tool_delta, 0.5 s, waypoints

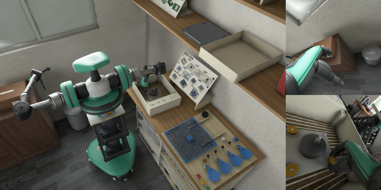R 26 1460 1377, 0 100 1, -25 1 -97, 22, tips 14 28 125, 24 65 126, 6 64 126, -10 40 66, -21 39 60. L -850 1176 1172, 0 100 0, 78 0 -63, 96, tips 15 12 123, 21 -106 124, 4 -106 125, -13 -107 122, -28 -104 102. Base. Camera 2271, 0 74 67, 100 1 0

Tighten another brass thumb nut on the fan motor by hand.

R501501500500499627481t504531487i498484495m499485493r500500495l501501495 L500500500
